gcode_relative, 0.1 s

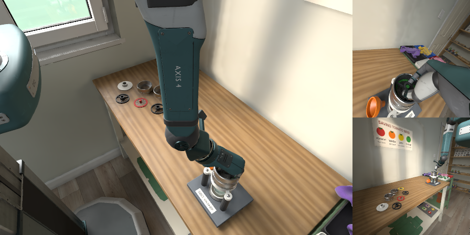R 532 -220 177, 26 20 -94, 62 -79 0, 9, tips 16 30 125, 15 66 126, 6 43 74. Camera 259 -436 718, 30 62 -72, 90 -43 0

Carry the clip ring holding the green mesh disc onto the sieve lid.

G91 G1 X0.0 Y0.0 Z0.0 A0.0 B0.0 C0.0 S0.0
M100 (thumb) 0.0 2.3 -1.0
M100 (index) 0.1 -2.1 -1.0
M100 (middle) 0.0 0.0 -1.0
